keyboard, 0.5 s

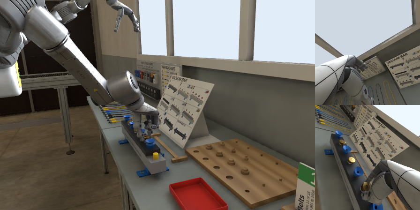R -57 319 813, 0 100 -1, 60 1 80, 12, tips 15 30 134, 17 69 135, 7 47 74, -11 44 66. L -159 -91 1338, 0 100 0, -84 0 -54, 104, tips 9 10 133, 25 -112 135, 6 -113 135, -11 -113 131. Camera 415, -1 24 97, 100 5 0

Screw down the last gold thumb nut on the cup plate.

R> a1 f1 w1 e29 x12 thumb 1 0 -1 middle 0 0 -4 ring 0 1 -4
